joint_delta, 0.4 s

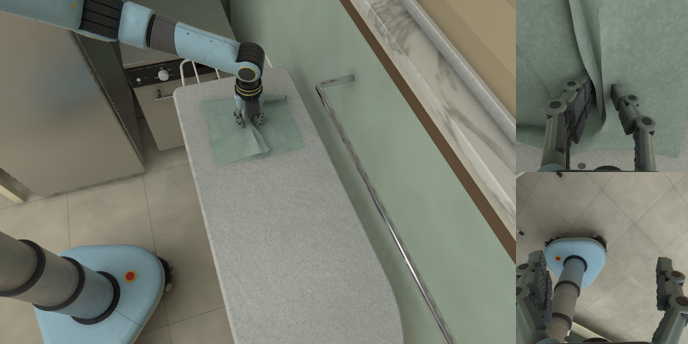R joints 29 0 86 0 -115 0, 516 -242 1055, 1 0 -100, 0 -100 0, 104. L joints 5 45 61 46 -74 -69, 344 615 890, 0 1 -100, -74 -67 -1, 21. Torso joints 660. Camera 611 101 1660, -19 44 -88, 89 46 4

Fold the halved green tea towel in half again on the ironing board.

R501498499498500500500 L492497502500507502486
